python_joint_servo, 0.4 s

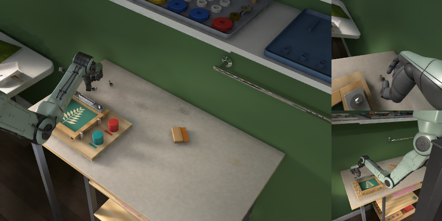R joints -31 25 79 10 -66 -16, 628 384 41, 3 2 -100, 70 72 4, 14, tips 22 33 129, 23 79 131, 8 52 86, -13 49 77. Torso joints 780. Base. Camera 19 -813 1148, 48 54 -69, 77 -63 5
arm.servo_j([-0.534, 0.430, 1.382, 0.179, -1.151, -0.285])
arm.gripper.move(0.014)
arm.move_thumb(0.022, 0.033, 0.129)
arm.move_index(0.023, 0.079, 0.131)
arm.move_middle(0.008, 0.052, 0.086)
arm.move_ring(-0.013, 0.049, 0.077)
torso.move(0.780)
base.move(0.000, 0.000, 0.000)

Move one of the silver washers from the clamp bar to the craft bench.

arm.servo_j([-0.523, 0.325, 1.708, 0.283, -1.413, -0.405])
arm.move_middle(0.008, 0.052, 0.089)
arm.move_ring(-0.013, 0.049, 0.079)
